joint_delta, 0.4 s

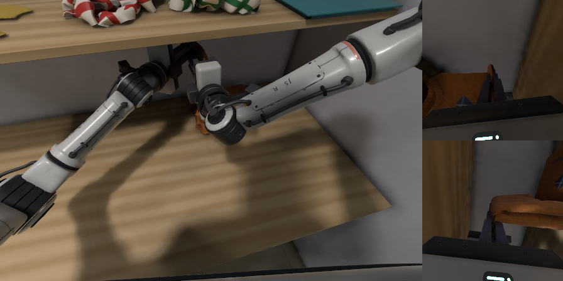R joints 105 12 -125 108 1 -76 -146, 619 20 1038, 97 24 -7, -7 -1 -100, 6. L joints 48 21 -46 87 6 -27 -49, 729 37 1029, 90 -44 -6, 7 1 100, 7. Torso joints 332. Base. Head -3 52. Camera 145 -4 1294, 62 -3 -78, -5 -100 0

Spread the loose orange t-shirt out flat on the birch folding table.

R485430529464537470482499 L486577503549541517504499 B500500500
